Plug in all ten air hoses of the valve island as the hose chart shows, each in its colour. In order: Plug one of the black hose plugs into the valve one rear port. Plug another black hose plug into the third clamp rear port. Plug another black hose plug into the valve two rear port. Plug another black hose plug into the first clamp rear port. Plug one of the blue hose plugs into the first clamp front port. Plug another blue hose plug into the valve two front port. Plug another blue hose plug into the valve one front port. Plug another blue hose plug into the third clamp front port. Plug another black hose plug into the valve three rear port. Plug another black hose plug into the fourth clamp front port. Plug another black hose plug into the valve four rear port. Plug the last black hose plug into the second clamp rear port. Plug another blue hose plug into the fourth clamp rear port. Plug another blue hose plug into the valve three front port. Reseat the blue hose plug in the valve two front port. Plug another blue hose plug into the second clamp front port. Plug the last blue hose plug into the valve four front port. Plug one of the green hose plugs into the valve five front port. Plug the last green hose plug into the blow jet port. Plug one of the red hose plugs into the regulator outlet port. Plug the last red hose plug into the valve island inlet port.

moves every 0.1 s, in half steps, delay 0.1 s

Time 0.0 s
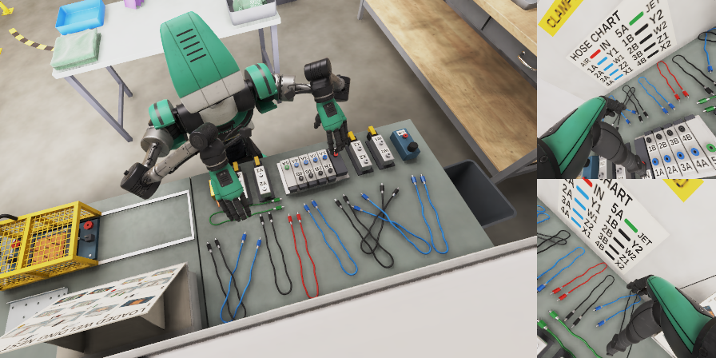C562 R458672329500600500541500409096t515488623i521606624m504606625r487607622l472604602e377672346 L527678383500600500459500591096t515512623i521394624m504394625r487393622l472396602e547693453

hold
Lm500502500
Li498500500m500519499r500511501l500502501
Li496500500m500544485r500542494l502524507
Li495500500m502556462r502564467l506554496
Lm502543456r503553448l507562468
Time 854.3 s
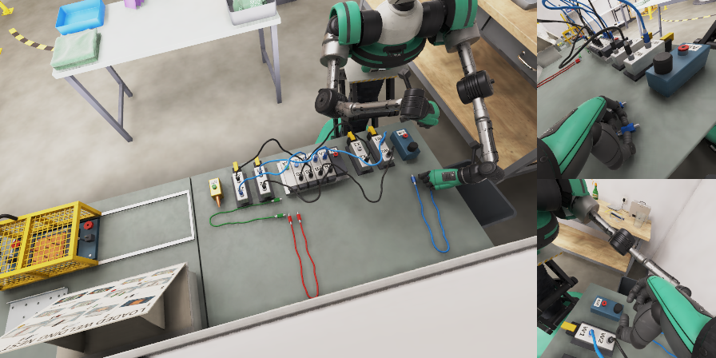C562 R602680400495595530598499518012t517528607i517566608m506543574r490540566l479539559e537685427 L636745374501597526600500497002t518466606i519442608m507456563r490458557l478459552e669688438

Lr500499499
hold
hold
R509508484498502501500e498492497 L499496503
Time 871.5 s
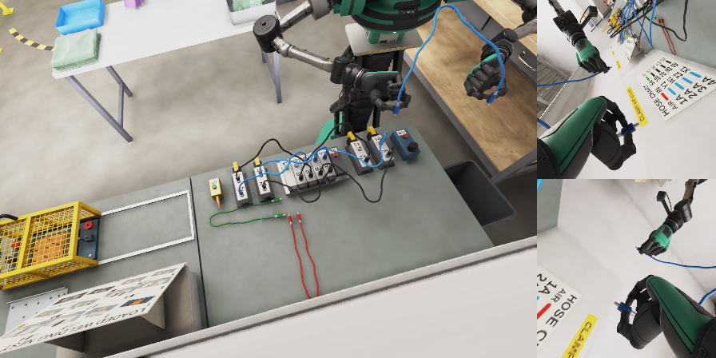C562 R572640377516488402599500516002t519534606i518557607m506545562r490543555l478542550e482647480 L636641382510497401600500510003t519466606i518443608m507455563r490457555l478458550e721650484

hold
hold
hold
hold
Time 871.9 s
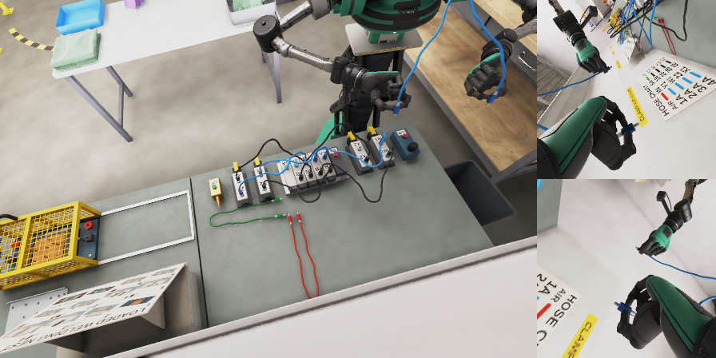C562 R572640377516488402599500516002t519534606i518557608m506545562r490543555l478542550e482647480 L636641382510497401600500510003t519466606i518443608m507455563r490457555l478458550e721650484

hold
B499498500
B498494502
B495487504
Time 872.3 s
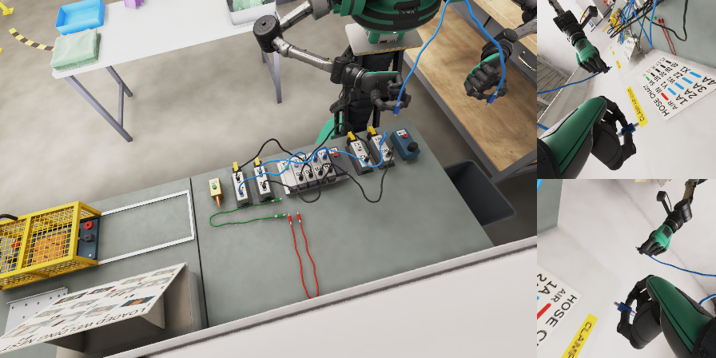C562 R572640377516488402599500516002t519534606i518557608m506545562r490543555l478542550e481647481 L636641382510497401600500510003t519466606i518443608m507455563r490457555l478458550e720650485

B493481506
B491475507
B490470509
R496500501 B488464510
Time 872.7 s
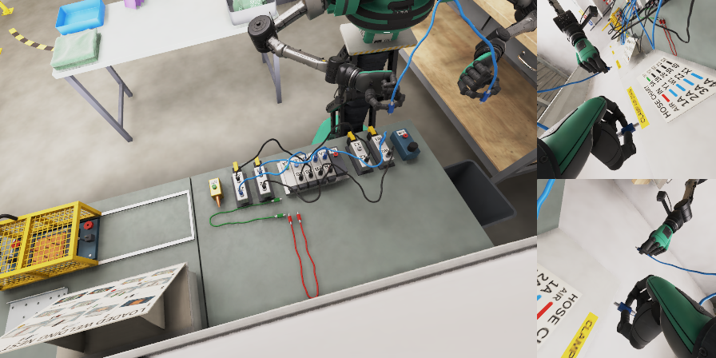C562 R566639379518488402598500518002t519534606i518558608m506545562r490543555l478542550e472647481 L629641385511497401599500511003t519466606i518443608m507455563r490457555l478458550e711650489

B486460512
B484456513
B483453514
B483451514
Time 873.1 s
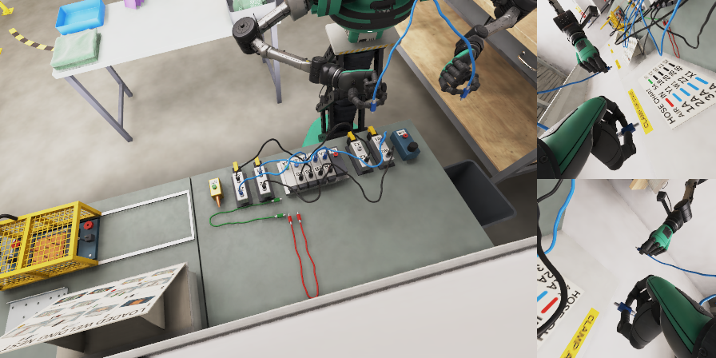C562 R553640382521488403598500521002t519534606i518558608m506545562r490543555l478542550e455647481 L617641390515497401599500515003t519466606i518443608m507455563r490457555l478458550e694650498

B483450514
B482448515
B482448515
B482449515
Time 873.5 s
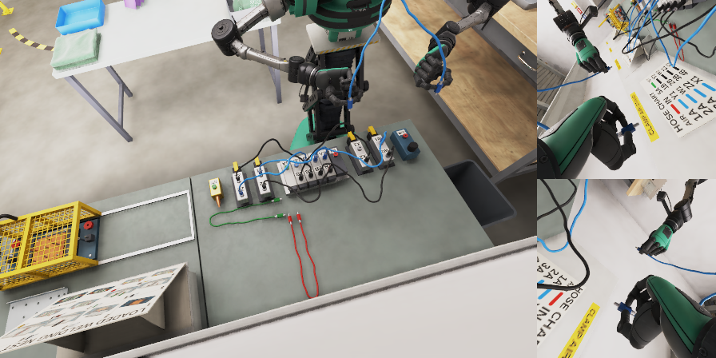C562 R538640385525488404597500525002t519535606i518558608m506545562r490543555l478542550e436647480 L601641396519497402598500519003t519466606i518443608m507455563r490457555l478458550e673650506

B483451514
B484453514
B485456513
B486460512
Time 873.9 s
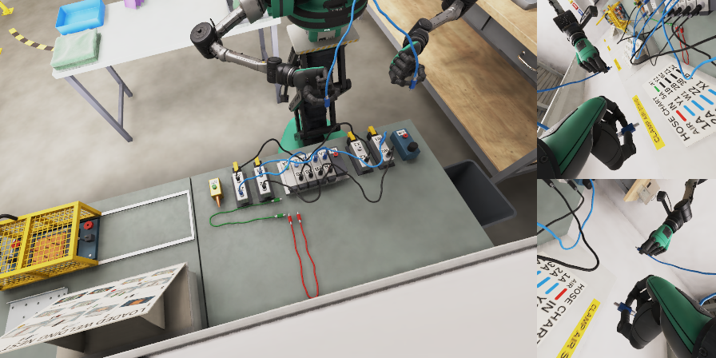C562 R522639388529488405596500529002t519535605i518558608m506545562r490543555l478542550e417647478 L585641401523497403597500523003t519466606i518443608m507455563r490457555l478458550e654650514

B487464510
B489469509
B491475507
B493481506
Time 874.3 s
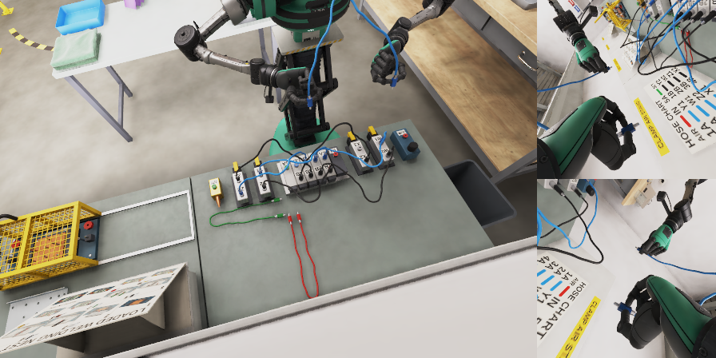C562 R511640389532488406595500532002t519535605i518558608m506545562r490543555l478542550e405647476 L573641404525497403597500525003t519466606i518443608m507455563r490457555l478458550e641650519

B495487504
B498492502
hold
hold
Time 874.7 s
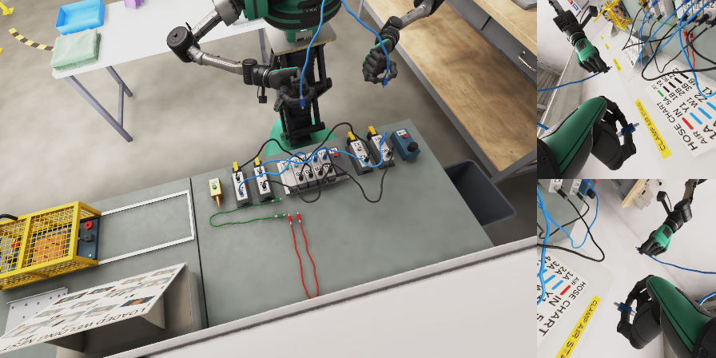C562 R508639389532488406594500533002t519535605i518558608m506545562r490543555l478542550e402647476 L570641405526497404597500526003t519466606i518443608m507455563r490457555l478458550e637650520

hold
hold
Rt500506497
hold
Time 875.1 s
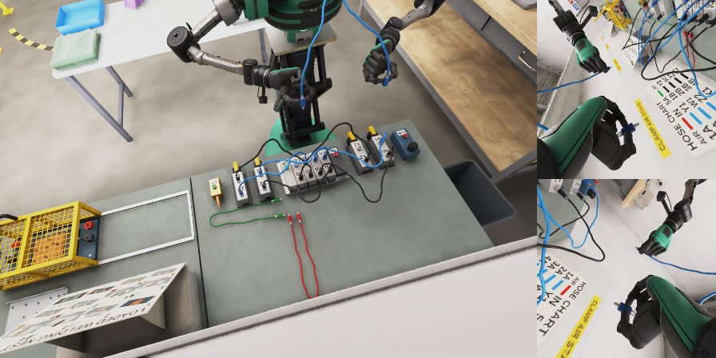C562 R508640389532488406594500533002t519535605i518558608m506545562r490543555l478542550e402647476 L570641405526497404597500526003t519466606i518443608m507455563r490457555l478458550e637650520

hold
hold
hold
Lt499493496l500500501
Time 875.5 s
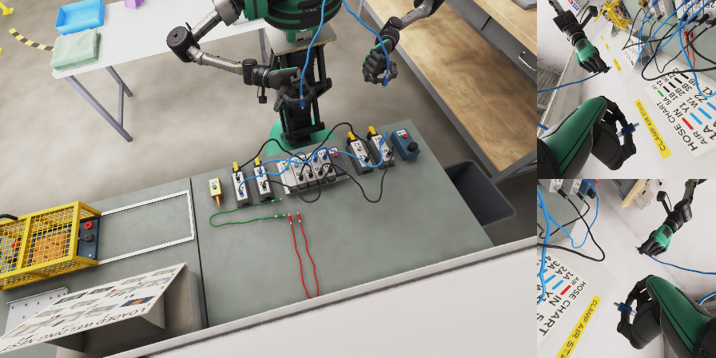C562 R508640389532488406595500533002t519535605i518558608m506545562r490543555l478542550e402647476 L570641405526497404597500526003t519466606i518443608m507455563r490457555l478458550e637650520

hold
R498502501 L498502501
R495518506507498503500 L499516506507500503500
R492536513513498505500 L498534511515502504500
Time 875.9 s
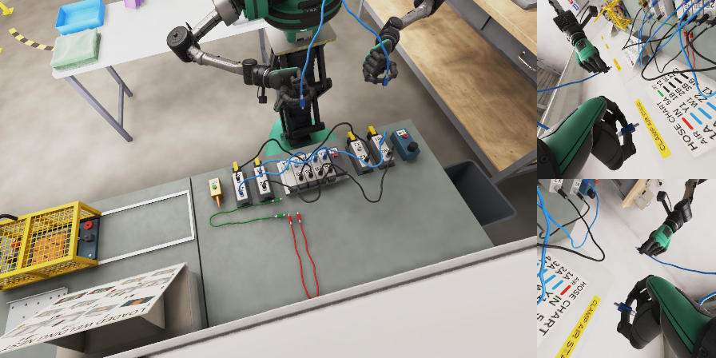C562 R508640389533488406594500533002t519535605i518558608m506545562r490543555l478542550e401647476 L570641405526497404597500526003t518466606i518442608m507455563r490457555l478458551e637650520

R488554518522496507500 L498554518522504504500
R485566520526494509500 L498568521526504506500
R485574520530494511500 L498574518529504507500
R486578515530494511500 L496576512529504507500
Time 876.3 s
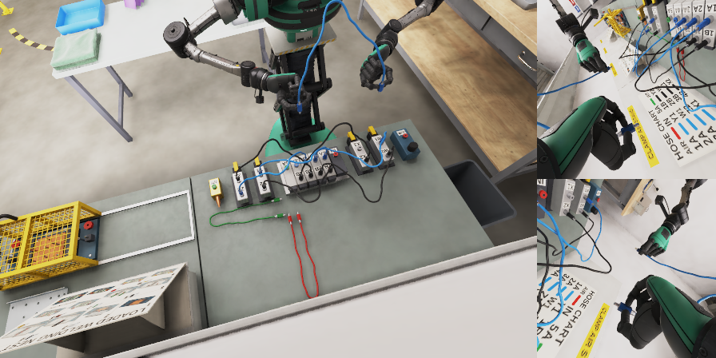C562 R506652393536504407593500536002t519535605i518558608m506545562r490543555l478542550e398641479 L569653409524513404597500524003t518466606i518442608m507455563r490457555l478458551e638648522

R487578509527494511500i502493495 L497578507526504506500t500492496i502508496
R487582506523494508500t500508496i502491494 L499580503521504505500t499493496i501507496
R487584502517494507500t500510495i502489493 L500582500515506504500
R487586502513494505500t500505498i501493496 L500580500511506502500
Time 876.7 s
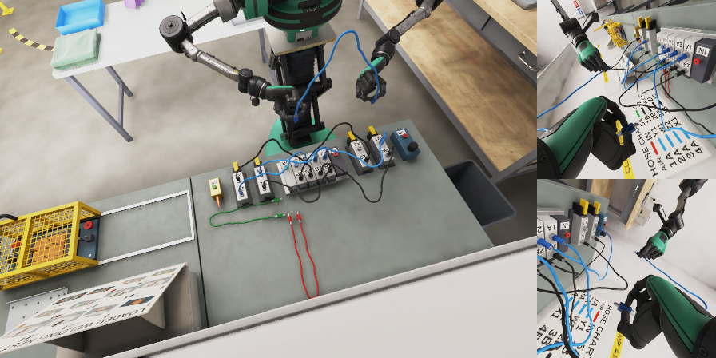C562 R503669395539522410592500539002t518535605i519558608m506545562r490543555l478542550e398640478 L569670410520529407598500521003t518466606i518442608m507455563r490457555l478458551e638649523

R487584499511494505500 L499582503511506502500
R487584499511494505500 L501580502509506503500
R489584498511494505500 L501582502509506503500
R495584496508494504500 L503580498508506502500
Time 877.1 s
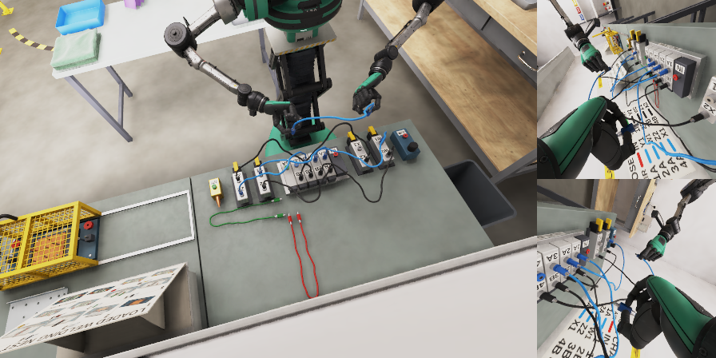C562 R501686395542530414590500544002t518534606i519557608m506545562r490543555l478542550e400647478 L569687410516536408599500517003t517466606i518442608m507455563r490457555l478458551e636653522

R500582490501496502500 L504580488502504499500
R506580481494498499500 L504578478494504499500
R509580474492498496500 L504576471490504500500
R509576472491498494500 L504572471489504498500t500493496
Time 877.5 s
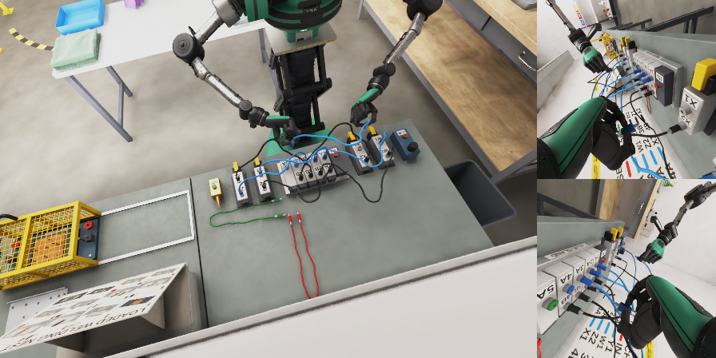C562 R501703392544530415589500546002t518534606i519557608m506545562r490543555l478542550e407661478 L569703407513536408599500514003t517466606i518442608m507455563r490457555l478458551e631662521

R510570479489500495500 L501568480489504498500
R510560486489500495500 L500560493487502499500
R507544493492500496500 L500544500490500500500
R505530497495500496500 L501530502492498498500
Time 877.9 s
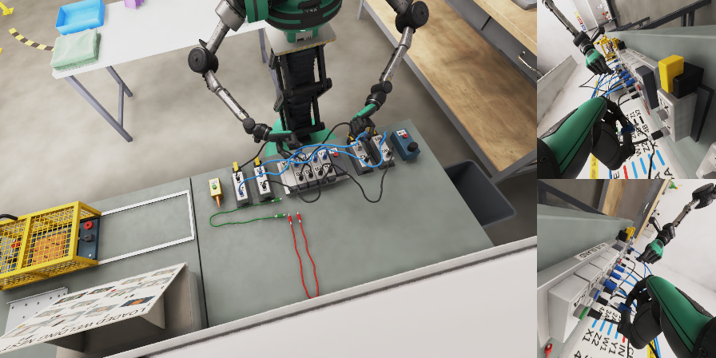C562 R503716388546523414588500547002t518534606i519557608m506545562r490543555l478542550e416673480 L570716403511528405599500511003t517466606i518442608m507455563r490457555l478458551e624674523

R502514499497502499500 L500514500
hold
hold
hold
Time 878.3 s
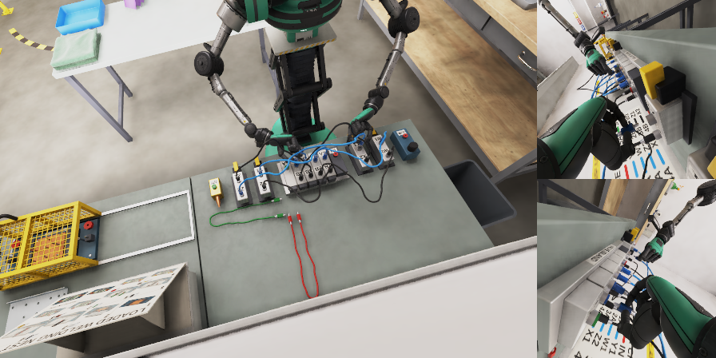C562 R504719388545521413589500546002t518534606i519557608m506545562r490543555l478542550e417675481 L570719403512526404599500512003t517466606i518442608m507455563r490457555l478458551e621676524

L500498500
hold
hold
hold
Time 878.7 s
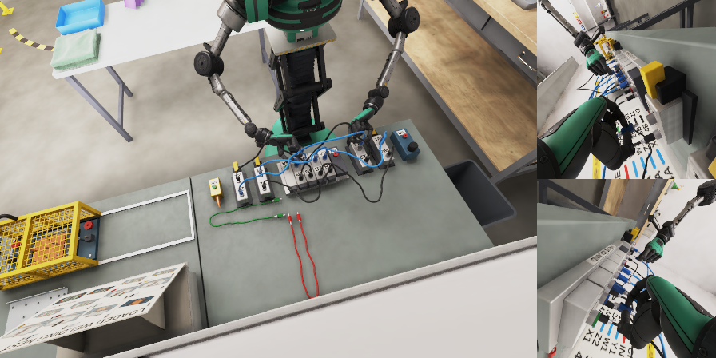C562 R504719388545521413589500546002t518534606i519557608m506545562r490543555l478542550e417675481 L570718403512526404599500512003t517466606i518442608m507455563r490457555l478458551e621676524

R500502500499500496500
R500508500500500493500
R502512499500500490500
R501512497500500490500
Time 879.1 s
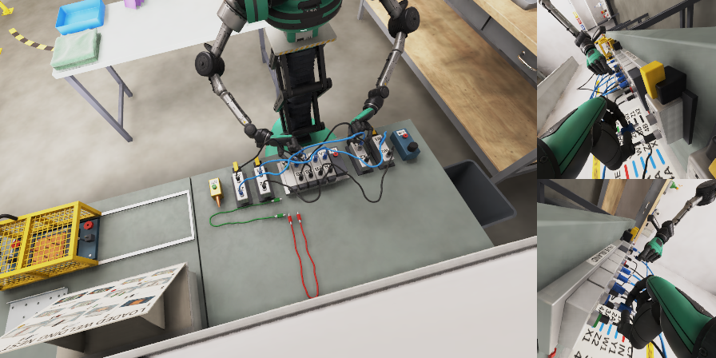C562 R504720388546520413588497546002t518534606i519557608m506545562r490543555l478542550e419677482 L570718403512526404599500512003t517466606i518442608m507455563r490457555l478458551e621676524

R502508499499500491500
R502504499
hold
hold
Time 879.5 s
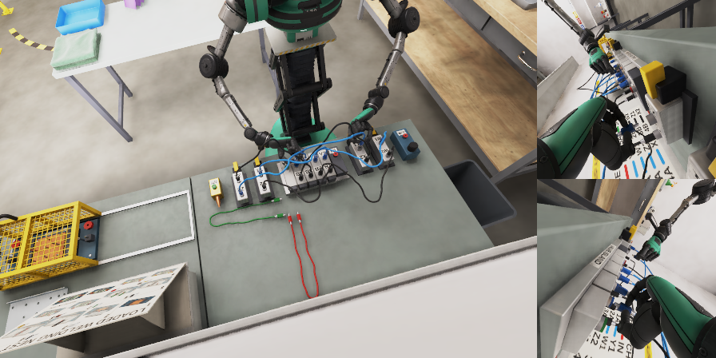C562 R504721387547517413588493547002t518534606i519557608m506545562r490543555l478542550e421679482 L570718403512526404599500512003t517466606i518442608m507455563r490457555l478458551e621676524

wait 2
R500502500
R500504500
R500506500
R500506500
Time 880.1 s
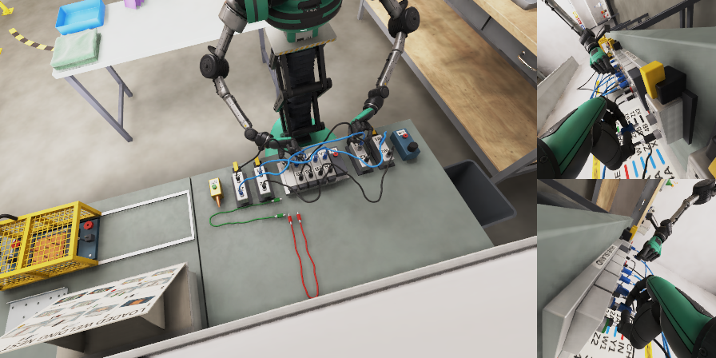C562 R504722387547517413588493547002t518534606i519557608m506545562r490543555l478542550e421679482 L570718403512526404599500512003t517466606i518442608m507455563r490457555l478458551e621676524

R500508500
R500510500
R498510501t500506497
R498510501t501508496i502491494
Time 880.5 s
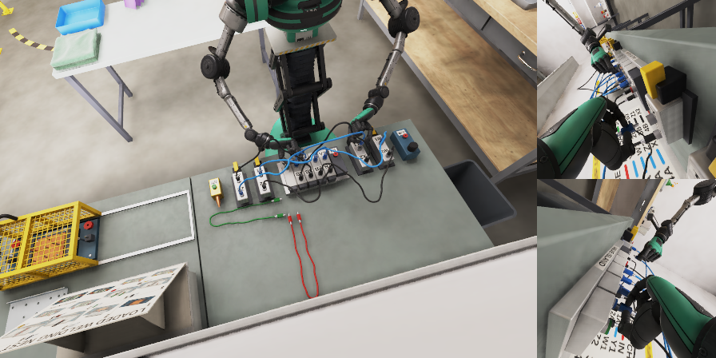C562 R504723387547517413588493547002t517535606i519558608m506545562r490543555l478542550e422680482 L570718403512526404599500512003t517466606i518442608m507455563r490457555l478458551e621676524

Rt501510495i502489493
Rt502511494i502488492
R500504500t503513493i503487491
Rt503515492i503485490
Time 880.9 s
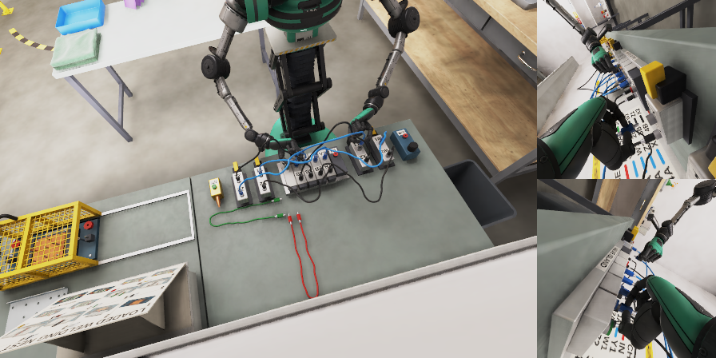C562 R505724387547517413588493547001t517535606i521558608m506545562r490543555l478542550e423680482 L570718403512526404599500512003t517466606i518442608m507455563r490457555l478458551e621676524

hold
hold
hold
hold
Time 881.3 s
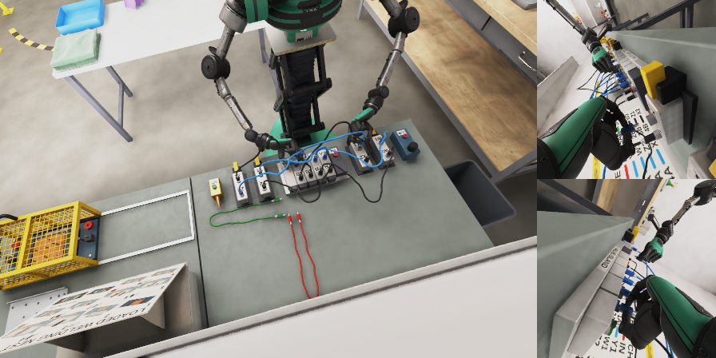C562 R504724387547517413588493547002t516535606i518558608m506545562r490543555l478542550e423680482 L570718403512526404599500512003t517466606i518442608m507455563r490457555l478458551e621676524

R502504499
R503510501
R503516501
R502518499
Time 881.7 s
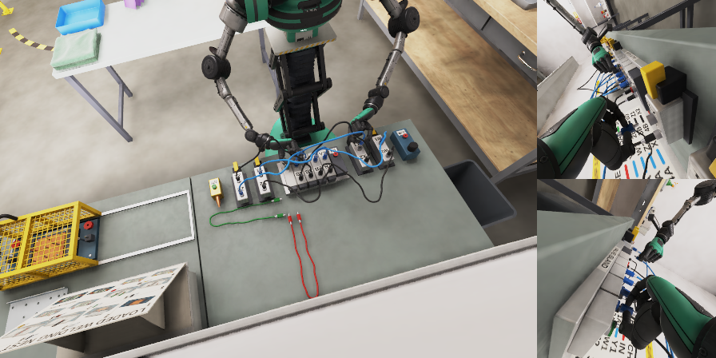C562 R505725387547517413588493547001t515535606i518558608m506545562r490543555l478542550e423681482 L570718404512526404599500512003t517466606i518442608m507455563r490457555l478458551e621676524

R500520500
R500520500
R500520500
R500518500
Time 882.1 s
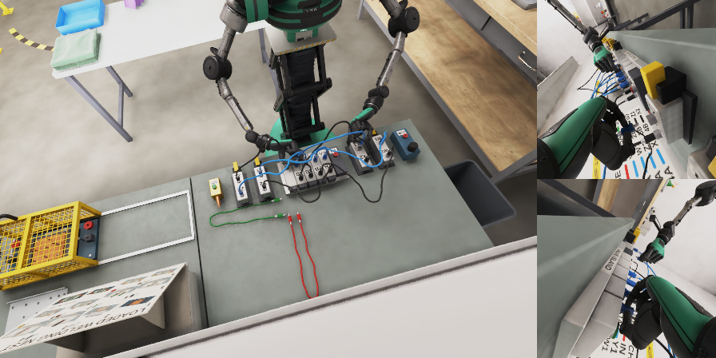C562 R505726387547516413588493547001t515535606i518558608m506545562r490543555l478542550e424681482 L570718404512526404599500512003t517466606i518442608m507455563r490457555l478458551e621676524

R500520500
R500522500t507515492
hold
Rt506514492
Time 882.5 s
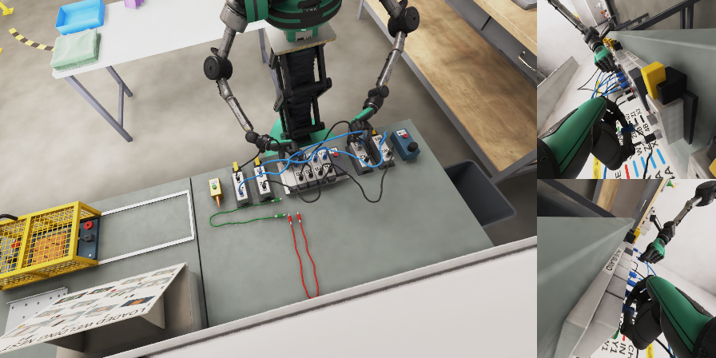C562 R505727387547516413588493547001t513535605i518558608m506545562r490543555l478542550e425682482 L570718404512526404599500512003t517466606i518442608m507455563r490457555l478458551e621676524

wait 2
R500514500 Lt501493496
R500508500
R500502500
R500498500
R502494499
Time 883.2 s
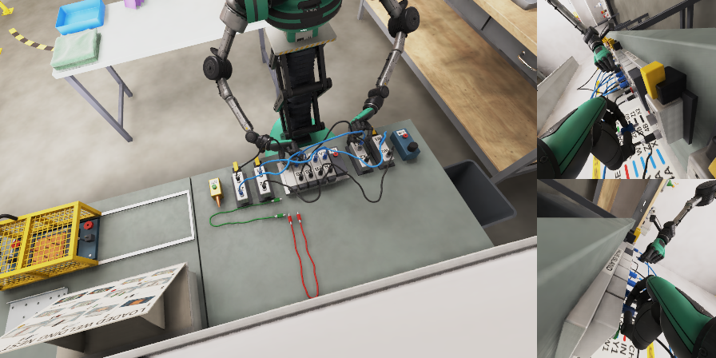C562 R505726387547517413588493547001t513535605i518558608m506545562r490543555l478542550e424681482 L570718403512526404599500512003t517466606i518442608m507455563r490457555l478458551e622676524

R502492499
R503492501t504510495i502488493
Rt504511494i503488492
Rt503513492i503486491
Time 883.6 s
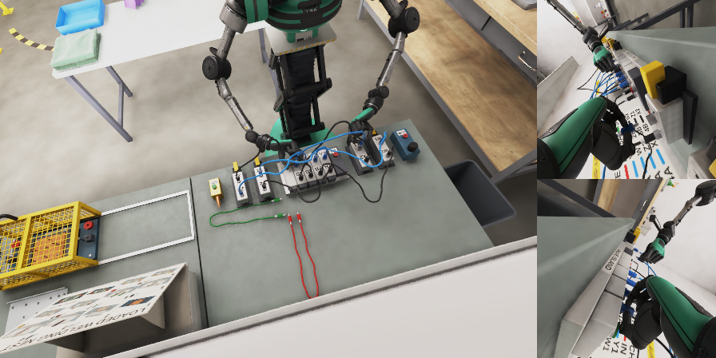C562 R505726387547517413588493546002t516534606i518558608m506545562r490543555l478542550e423681482 L570718403512526404599500512003t517466606i518442608m507455563r490457555l478458551e622676524

Rt503515491i503485490
hold
hold
R500496500
R500494500
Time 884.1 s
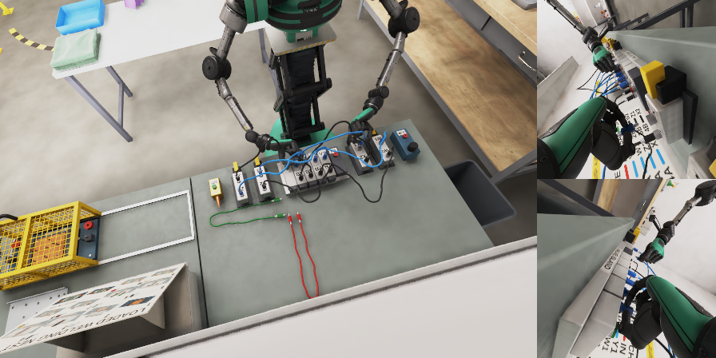C562 R505726387547517413588493547002t517534606i520558608m506545562r490543555l478542550e423681482 L570718403512526404599500512003t517466606i518442608m507455563r490457555l478458551e622676524

hold
hold
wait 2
R500496500t500508496i500492496
R501498502t499500500i500499500
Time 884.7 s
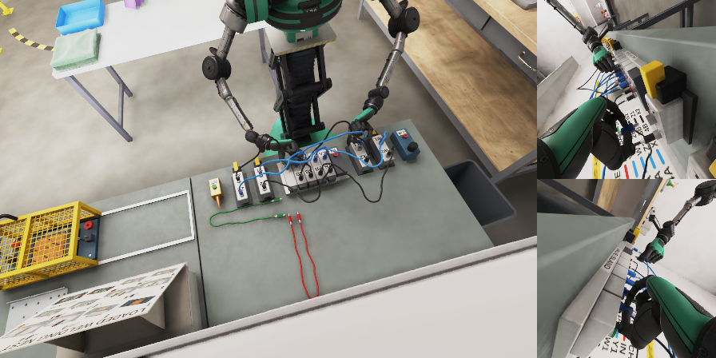C562 R505726387547517413588493547002t517534606i520558608m506545562r490543555l478542550e423681482 L570718403512526404599500512003t518466606i518442608m507455563r490457555l478458551e622676524

Rt500499500i500501500
R499498503t500498500i501502500
R494496512t500497500i500503500
R487494524t500497500i500503500
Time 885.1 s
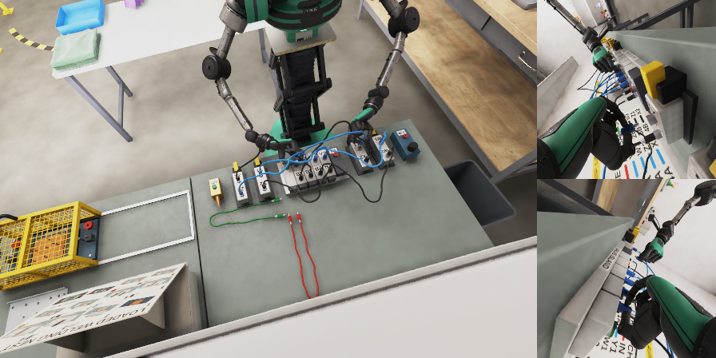C562 R504725388547517413588493547005t517532606i520560608m506545562r490543555l478542550e423681483 L570718403512526404599500512003t517466606i518442608m507455563r490457555l478458551e621676524

R484488530t500496500i499505500m500499504r500499504l500498503
R483480529t500498500i498504499m500498507l500499503
R485474525m500498508r500498507l500499504
R488472521m500499507r500499504l501497504
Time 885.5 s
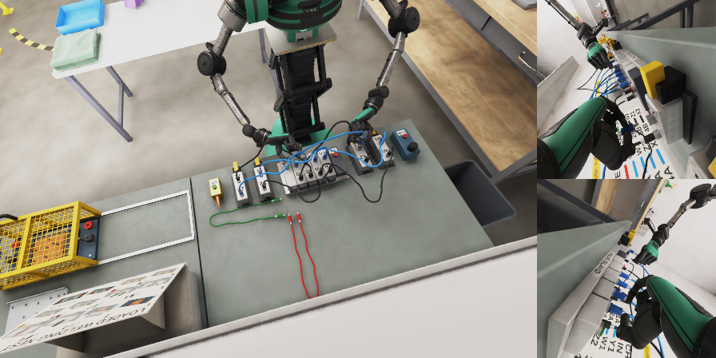C562 R501721393547517413588493546010t517529606i518564608m506543569r490541560l478541553e417678487 L570718403512526404599500512003t518466606i518442608m507455563r490457555l478458551e621676524

R491470518m500500505r500500502l501497504
R491468516m500501503r500500502l501499503
R495478511r500500502l500500502
R498492504
